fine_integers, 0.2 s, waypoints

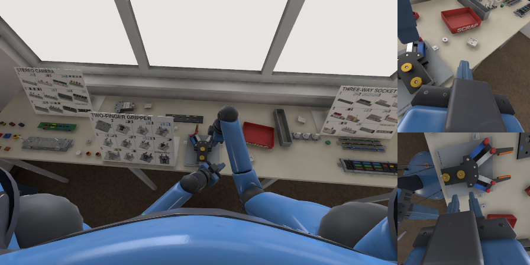R 479 -68 166, 2 18 -98, 100 -5 1, 26. L 366 -111 121, 54 -65 -54, -77 -63 -1, 0. Base. Camera 91 -10 887, 52 2 -85, 2 -100 -1
47879,-6784,16631,-21844,-20722,-2111,2592,36575,-11120,12131,22076,-10500,12196,0,0,0,0

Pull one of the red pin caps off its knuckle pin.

48235,-6129,16504,-22041,-20604,-1958,2592,36960,-10511,11931,22028,-10428,12152,12,2374,4015,-27
